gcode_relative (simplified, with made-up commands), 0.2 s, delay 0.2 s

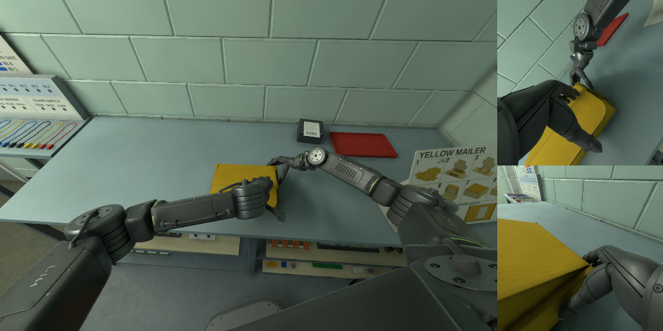R 561 -250 860, -10 58 -81, 99 17 -1, 81, tips 12 -10 103, 17 90 104, 3 89 105, -11 90 102, -23 88 85. L 418 -157 942, 10 -7 -99, -80 59 -12, 81, tips 12 10 103, 18 -89 104, 3 -90 105, -11 -90 102, -23 -88 86. Base. Head -15 49. Camera 129 -23 1464, 63 -17 -76, -27 -96 0

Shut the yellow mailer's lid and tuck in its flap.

T2 G91 G1 X-1.3 Y10.5 Z8.4 A-4.8 B-5.6 C-0.7 S80.6
